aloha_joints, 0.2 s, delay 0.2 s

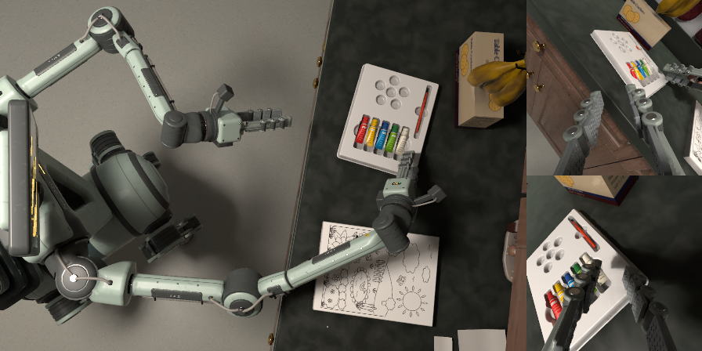R joints 86 42 -46 43 -99 72 17, 823 -423 48, 69 31 -65, -16 -81 -56, 36. L joints 90 6 -70 100 -147 85 114, 628 -165 93, 84 -31 -44, 7 -74 67, 33. Torso joints 229. Camera 444 -380 1094, 8 12 -99, 82 -57 0
[1.575, 0.102, -1.227, 1.745, -2.559, 1.489, 1.987, 0.28, 1.509, 0.740, -0.801, 0.756, -1.735, 1.265, 0.296, 0.31, 0.229]

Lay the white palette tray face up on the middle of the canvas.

[1.575, 0.101, -1.227, 1.745, -2.559, 1.489, 1.987, 0.28, 1.337, 1.006, -0.740, 1.180, -1.644, 1.292, 0.459, 0.31, 0.229]
